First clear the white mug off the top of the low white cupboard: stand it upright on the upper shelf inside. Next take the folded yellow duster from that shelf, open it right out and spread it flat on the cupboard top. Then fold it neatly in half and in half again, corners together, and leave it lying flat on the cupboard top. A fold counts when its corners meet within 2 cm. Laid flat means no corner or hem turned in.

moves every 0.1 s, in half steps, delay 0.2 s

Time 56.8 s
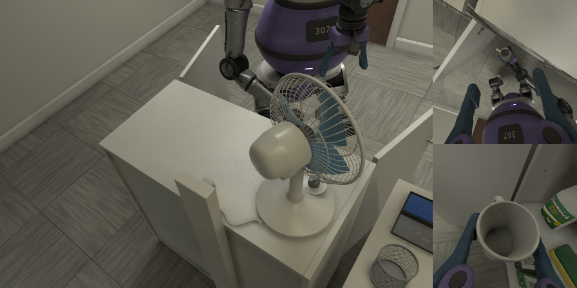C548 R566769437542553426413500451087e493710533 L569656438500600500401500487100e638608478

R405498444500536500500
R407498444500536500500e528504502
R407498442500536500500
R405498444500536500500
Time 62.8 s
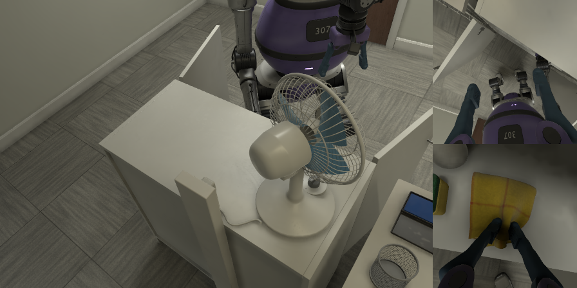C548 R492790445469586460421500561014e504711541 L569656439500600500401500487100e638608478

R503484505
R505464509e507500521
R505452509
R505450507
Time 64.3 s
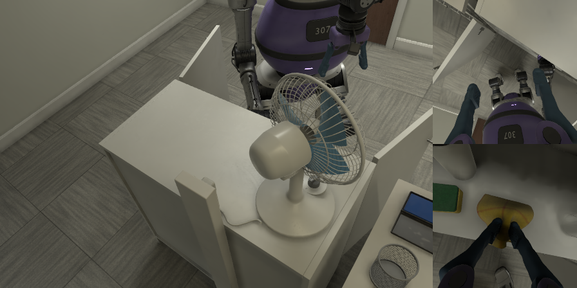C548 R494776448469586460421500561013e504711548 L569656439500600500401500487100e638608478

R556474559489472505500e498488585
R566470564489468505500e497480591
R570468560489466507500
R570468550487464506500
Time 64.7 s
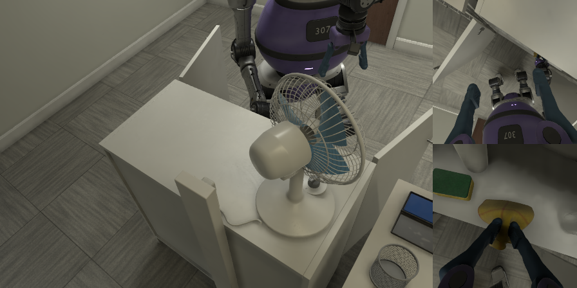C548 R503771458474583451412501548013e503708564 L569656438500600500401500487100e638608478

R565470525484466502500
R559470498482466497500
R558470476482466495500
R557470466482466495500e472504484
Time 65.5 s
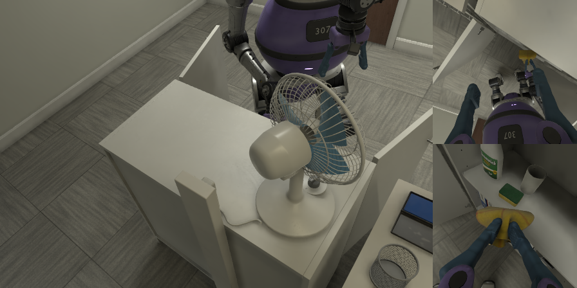C548 R531757458505567426400506499012e493706569 L569656439500600500401500487100e638608478

R558468464482468495500
R558470464482468495500
R557470466480466495500
R557468466480466495500
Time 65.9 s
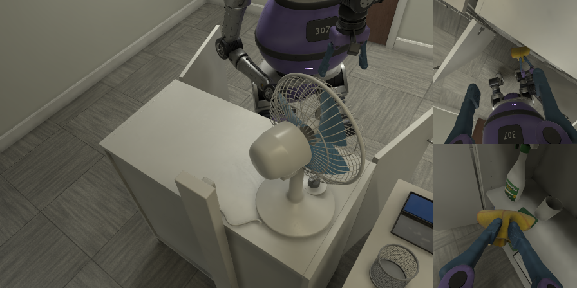C548 R543751451522557421403507477012e487707562 L569656439500600500401500487100e638608478

R557468466482466495500
R557466466482466495500
R551464469480468495500
R542460476484468496500
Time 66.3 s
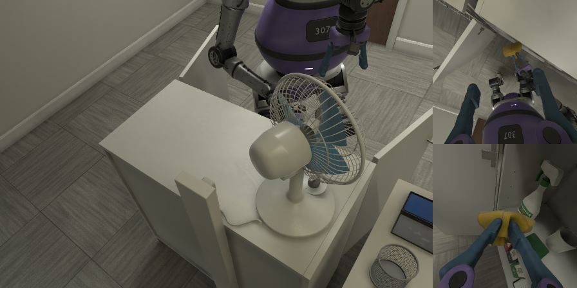C548 R557743442546543422413504451012e478706542 L569656439500600500401500487100e638608478

R524442487495472503500e436460408
R502422500506476513500e419438402
R482410514514480518500
R468406524517482521500
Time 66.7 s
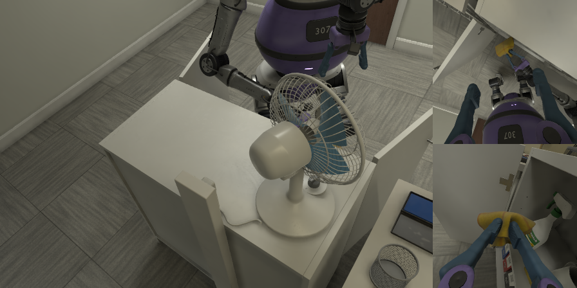C548 R564734438561536429424500435012e471702529 L569656438500600500401500487100e638608478

R464406527517484523500
R462404527519484523500e440404437
R462404529519484523500e453410449
R462402529519484521500e462412456
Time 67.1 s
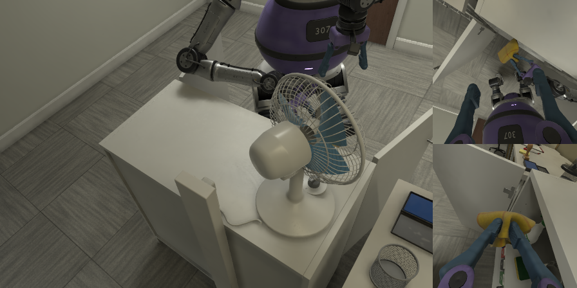C548 R558711443562555444434497425011e450678508 L569656438500600500401500487100e638608478

R460402527519484523500e471416462
R460412523517484523500
R474446514512488514500
R491480505
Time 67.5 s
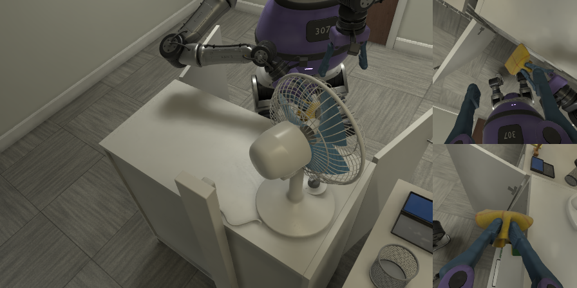C548 R549690449557571459443498418011e443660500 L569656438500600500401500487100e638608478

hold
hold
hold
R474480498505504505500
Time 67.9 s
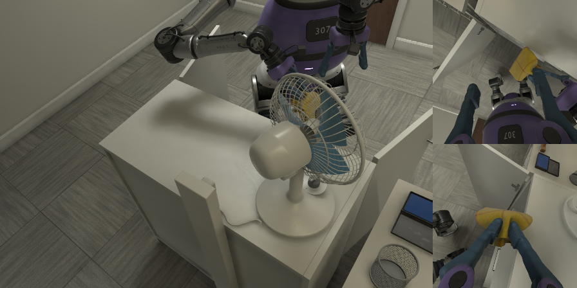C548 R546685450555575464446499416011e442658499 L569656438500600500401500487100e638608478

R450464497511510510500
R442468494511520508500
R445480488509530505500
R444490482508536503500
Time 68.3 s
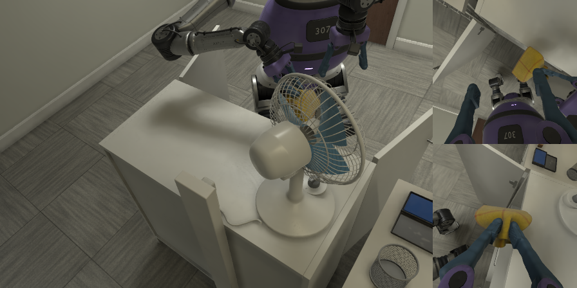C548 R541681450551578465443500418011e440654500 L569656438500600500401500487100e638608478

R441496477508538503500
R437500475506538503500
R435500475506538503500
R437500477506536503500
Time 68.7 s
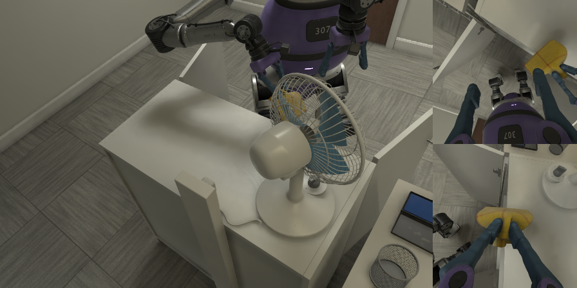C548 R526678445538582458422504438011e435648505 L569656439500600500401500487100e638608478

R437500477507536505500
R437500477507538505500
R437500477506538503500
R437502477506538503500
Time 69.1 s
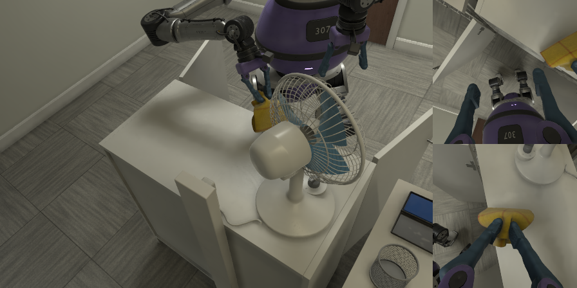C548 R512678440523585454408504461011e433645509 L569656439500600500401500487100e638608478

R437502477508536503500
R437500477507536505500
R436500479505538505500
R436500479506538503500
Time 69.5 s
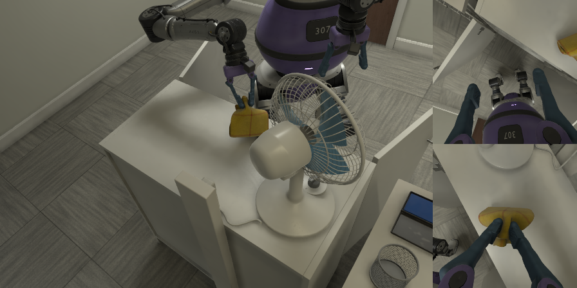C548 R498678435509588454401504489011e432643510 L569656439500600500401500487100e638608478

R440502479506536503500
R453508487506536503500
R466516497506538503500
R483524506508538501500
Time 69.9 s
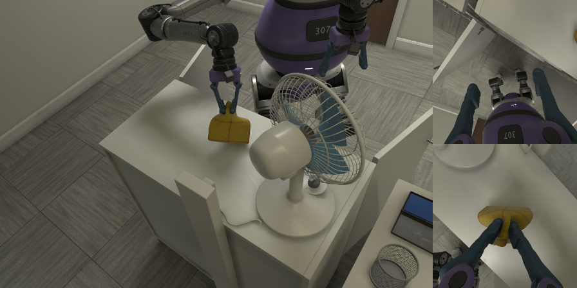C548 R486679431496590457401502513011e431642510 L569656439500600500401500487100e638608478

R496530512508536499500
R504534517507536497500
R507536519507536497500
R511534520506530499500
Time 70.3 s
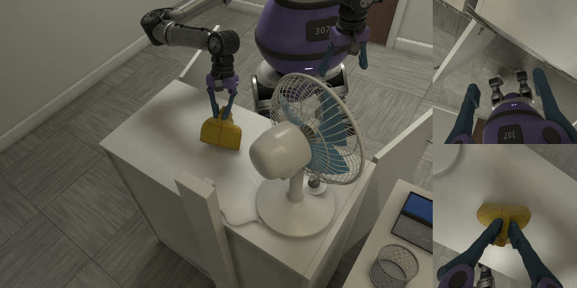C548 R481684432485592465408500540010e434645507 L569656438500600500401500487100e638608478

R513534520504524499500
R517540523
R517546525500504500500
R517544525
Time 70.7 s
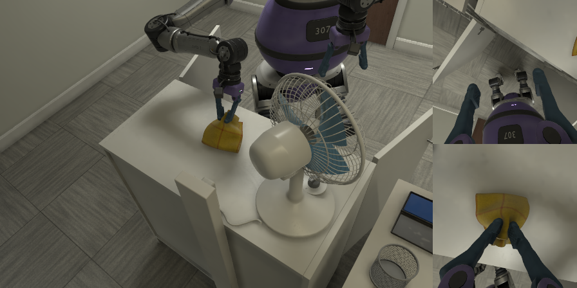C548 R484693437479594473421500561010e436651505 L569656438500600500401500487100e638608478

R517538521
R510522512
R503508505
hold
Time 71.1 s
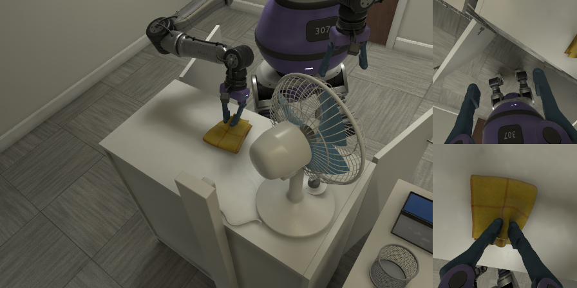C548 R488701441479594473421500562010e436653506 L569656439500600500401500487100e638608478

hold
R500500500502500500517
R500498500500500500540
R500496500500500500540
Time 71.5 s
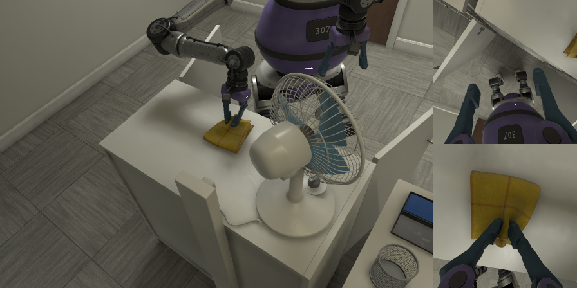C548 R488702442479594473421500561010e436653506 L569656439500600500401500487100e638608478

R500496500500500500535
R500492498
R500486500502502498500
R500478502509512491500
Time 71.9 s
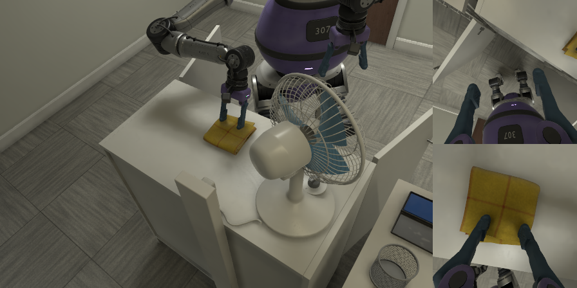C548 R488701442479594473421500561055e436653506 L569656438500600500401500487100e638608478

R500470502518524484500
R500464498523534481500
R501462496521542481510
R499472494510550489500
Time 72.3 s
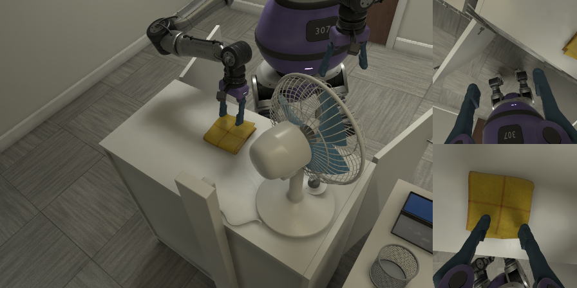C548 R488694442486598487432500574055e438652503 L569656439500600500401500487100e638608478

R497484493498556500515e510500483
R497490493495560505500e506488483
R497490492493560507509e507478479
R495490489493558507500e505474480
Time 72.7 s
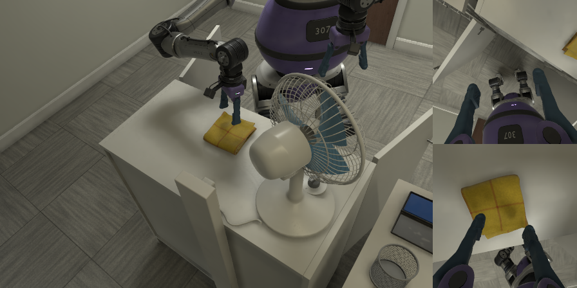C548 R487690441486599495468500595073e440651499 L569656439500600500401500487100e638608478

R495492491493558507508e507476481
R495492491493560507500e509476479
R495492489495560505508e509476479
R495492489495556505500e509476481
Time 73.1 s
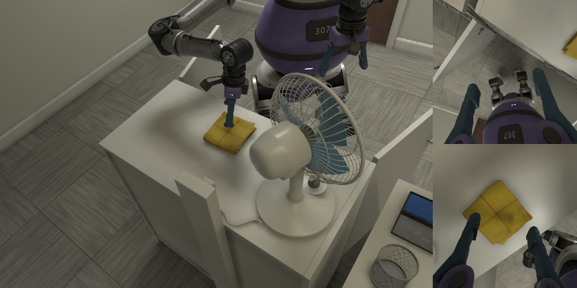C548 R487688438479598498513505599089e441646494 L569656439500600500401500487100e638608478

R497492492493552505503e508484485
R499494494495540505500e503484490
R499496496497528504500
R498498498498514502500e503490494
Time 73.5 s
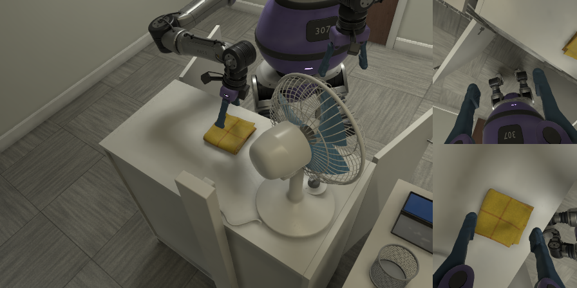C548 R486686437475597503549510587100e443642491 L569656439500600500401500487100e638608478

hold
hold
hold
R506510513499500492485
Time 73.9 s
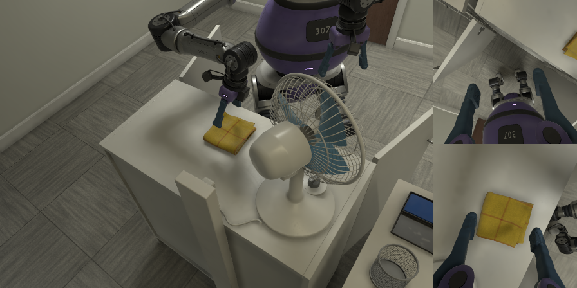C548 R486686436474597504555511583100e443640490 L569656439500600500401500487100e638608478

R512520528498502484462
R516530541497502477500
R520534545496502473460
R518534541495502475482
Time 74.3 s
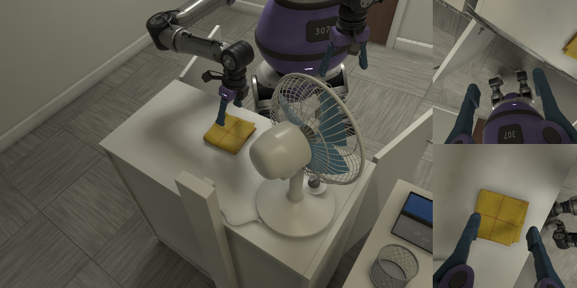C548 R487689440482598503556508583076e441641493 L569656439500600500401500487100e638608478

R514530530497500479497
R509528520498500488500
R505530511
R501532504500500498500
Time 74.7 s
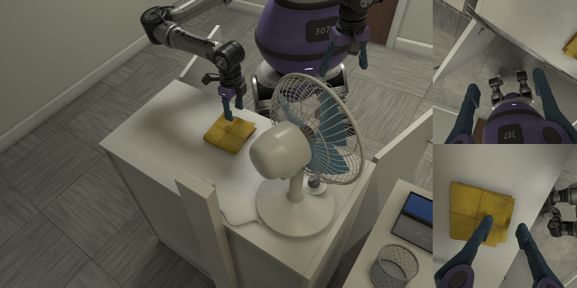C548 R491697449499600500557501582045e434641504 L569656439500600500401500487100e638608478

R498528500500500498491
R497516495
R495506493500500500490
R495500491
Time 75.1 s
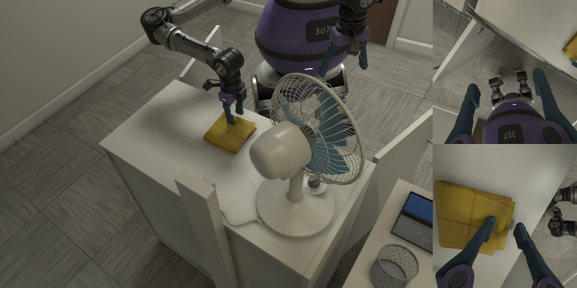C548 R491702449500600500557500582036e434643505 L569656439500600500401500487100e638608478

R495500491500500500490
R493500491
R493500493500500500491
R495500491
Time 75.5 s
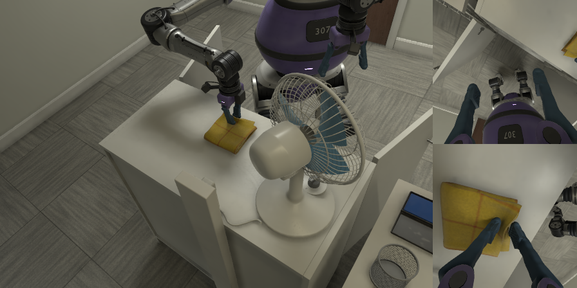C548 R490703447500600500557500582017e434643505 L569656439500600500401500487100e638608478

R495500491
R493500491500500500495
R495500493
R497500495
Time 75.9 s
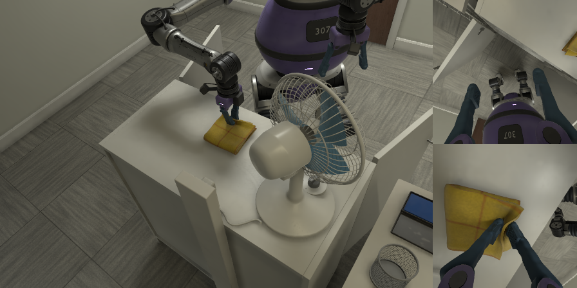C548 R489702445500600500557500582006e434643504 L569656439500600500401500487100e638608478

hold
hold
hold
R495470491
R487440480
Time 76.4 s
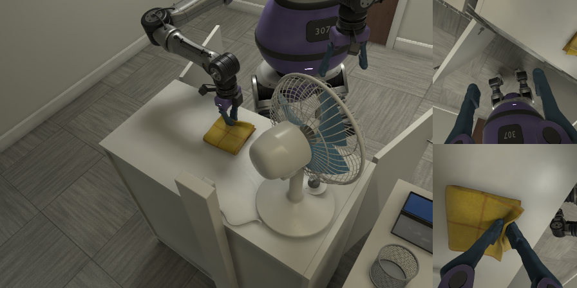C548 R488702445500600500557500582005e434643504 L569656439500600500401500487100e638608478

R475428464
R463428448
R453442431
R447462422e521488463
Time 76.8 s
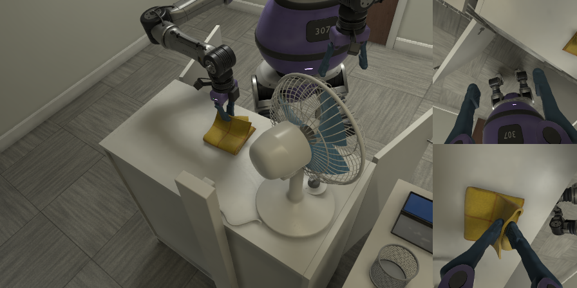C548 R484690439501600500557500582005e435640502 L569656439500600500401500487100e638608478

R443484417
R441504415
R443528417
R447546422
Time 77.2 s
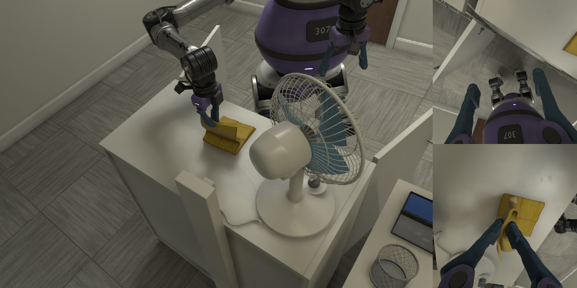C548 R473682424501600501557499582005e439639495 L569656439500600500401500487100e638608478

R455564433
R463576448
R475572466
R486558482
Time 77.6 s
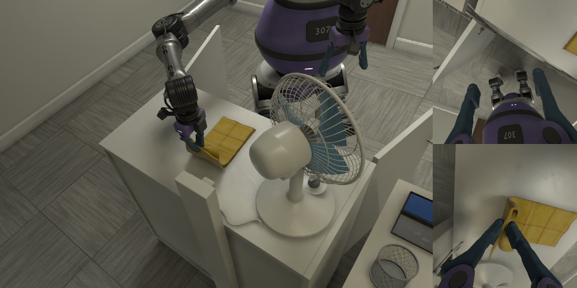C548 R462691407502600501557498582005e448641485 L569656439500600500401500487100e638608478

R495534493
R498512498
R500502500500500502500
hold
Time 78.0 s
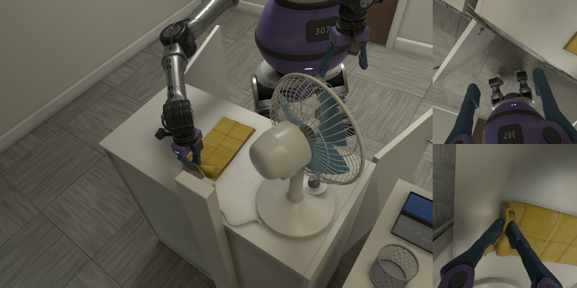C548 R458703402501600500557500582005e452646482 L569656438500600500401500487100e638608478

hold
R498500498500500500511
R497498493500500500527
R493496491
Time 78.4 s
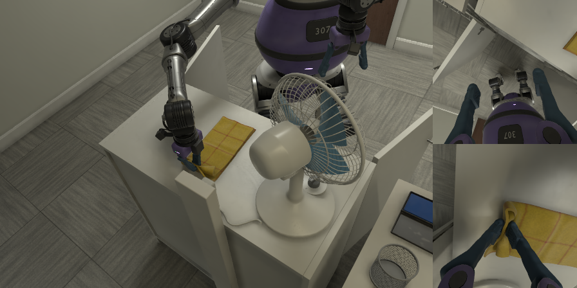C548 R458704402500600500557500582005e452646482 L569656438500600500401500487100e638608478

R492496489500500500531
R492492489
R493486489500498500500
R495472493497484506500
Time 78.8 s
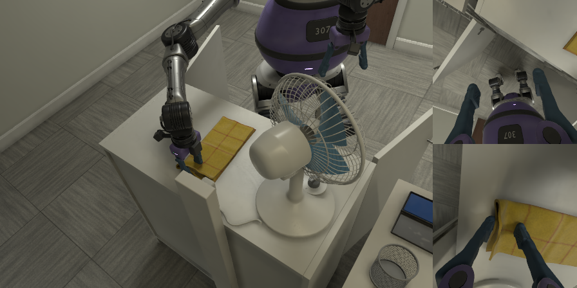C548 R457703400500600500557500582040e454645480 L569656439500600500401500487100e638608478

R498460498494470513506
R505452507494456515500
R512452518494446515510e464476527
R520460529496444516500
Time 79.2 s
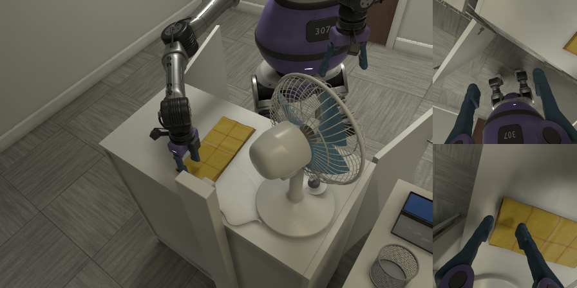C548 R456697399495600498547504588046e454643480 L569656438500600500401500487100e638608478

R525468536500442516511
R529470536502442514500
R529470536500442512511
R529470538500442512500
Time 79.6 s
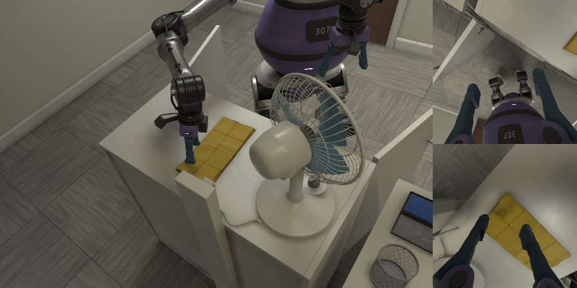C548 R460688404485598490505511599066e446639487 L569656439500600500401500487100e638608478

R529470538502442514511
R531470537502442514500
R531472537500444514509
R527472536500446512500
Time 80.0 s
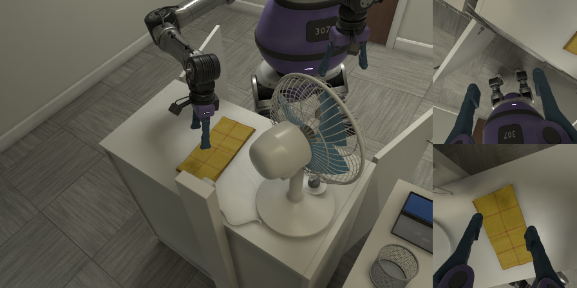C548 R468680414480596481455508589087e439636494 L569656439500600500401500487100e638608478

R526474532503450510505
R521480523501462508500
R514488516501474506500
R507494509502486502500
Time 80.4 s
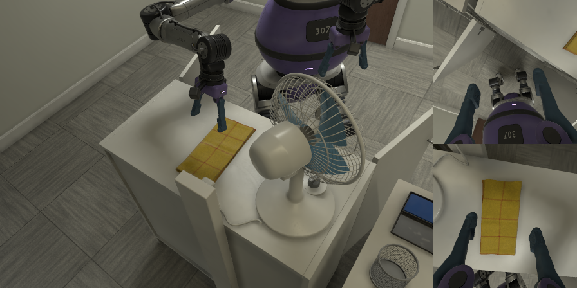C548 R473675421480595474426502567100e437634498 L569656439500600500401500487100e638608478

R502498502500496500500
hold
hold
R510524487509500495489e510500483
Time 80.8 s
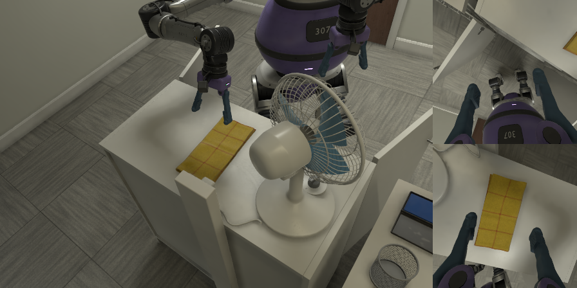C548 R475673423481594472418500557100e436634500 L569656439500600500401500487100e638608478

R524550475518500488472
R533568464522500485500
R538578461525498483463
R538576463525498481500
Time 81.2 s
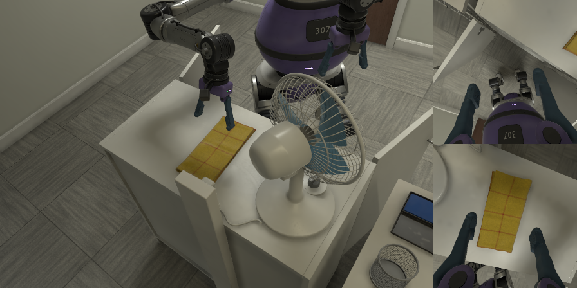C548 R478678420485596478418500557095e438634496 L569656439500600500401500487100e638608478

R533570466523498483497
R521556477516498490500
R512544488
R505538497500500498500
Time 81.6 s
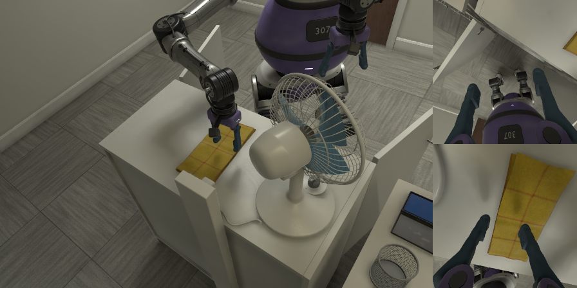C548 R485695412498600497417500556056e449641484 L569656438500600500401500487100e638608478

R500532500500500498489
R495518503
R491504505498500500488
R489500507
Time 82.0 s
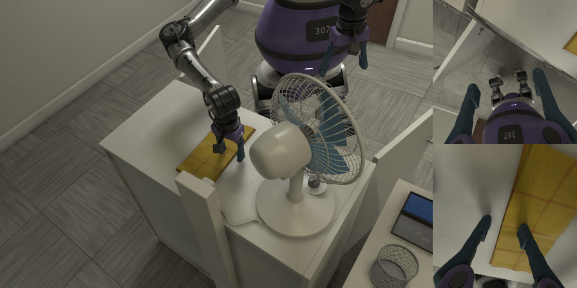C548 R487704410500600500417500556046e452645482 L569656439500600500401500487100e638608478

R489500507500500500488
R489500507
R489500508500500500490
R489500508500500500490
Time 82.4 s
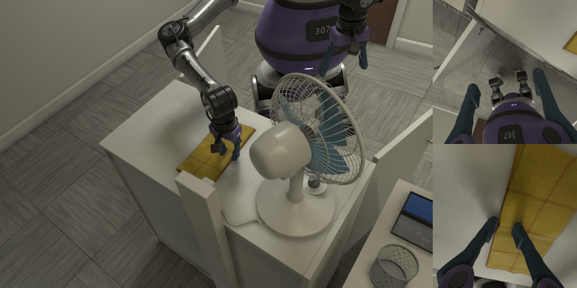C548 R485704412500600500417500556023e450645484 L569656439500600500401500487100e638608478

R489500507500500500493
R489500507500500500494
R491500507
R495500503
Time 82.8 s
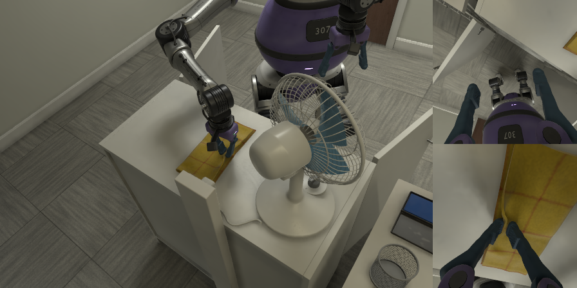C548 R482704413500600500417500556005e448644486 L569656438500600500401500487100e638608478

hold
hold
R491472507
R480442513
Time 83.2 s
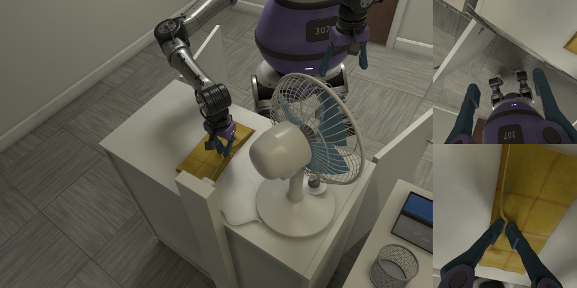C548 R481704414500600500417500556005e447644487 L569656438500600500401500487100e638608478

R462428525e470468526
R447430535e460464543
R431446545
R422464552
